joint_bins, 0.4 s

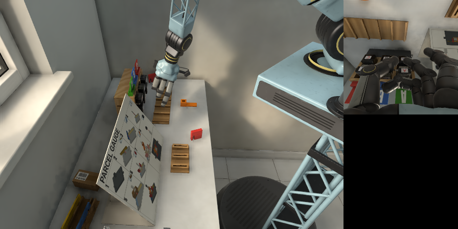R joints -38 47 -17 122 -70 -19 -35, 605 280 187, 22 24 -95, -72 69 0, 11, tips 0 -17 175, 30 67 179, 0 17 178, -30 -25 119. Torso joints 730. Base. Camera -110 814 840, 57 -48 -67, -65 -76 0

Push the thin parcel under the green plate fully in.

128 128 127 129 130 126 125 28 128 123 128 128 116 128 128 133 128 128 132 139 128 128 128 128
